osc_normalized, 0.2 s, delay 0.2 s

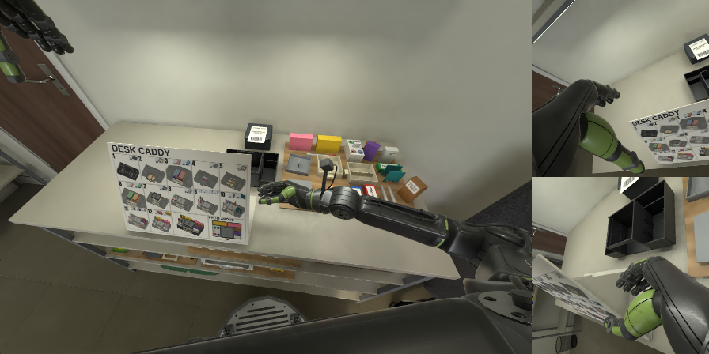R 411 -45 154, -2 99 -14, 87 -5 -49, 49, tips 15 15 124, 21 79 125, 4 79 125, -12 80 122, -27 82 109. L 467 283 513, 0 0 -100, -100 0 0, 96, tips 15 12 123, 21 -106 124, 4 -106 125, -13 -107 122, -28 -104 102. Base. Head -8 50. Camera 99 -11 617, 63 -9 -77, -14 -99 0

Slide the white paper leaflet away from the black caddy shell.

[0.000, 0.000, 0.000, 0.000, 0.000, 0.000, -0.03, 0.000, 0.000, 0.000, 0.000, 0.000, 0.000, 0.000, 0.000, 0.000, 0.000, 0.000, 0.000, 0.000, 0.000, 0.000, 0.000, 0.000, 0.000, 0.000, 0.000, 0.000, -1.00, 0.000, 0.000, 0.000, 0.000, 0.000, 0.000, 0.000, 0.000, 0.000, 0.000, 0.000, 0.000, 0.000, 0.000, 0.000, 0.000, 0.000, 0.000, 0.000, 0.000]
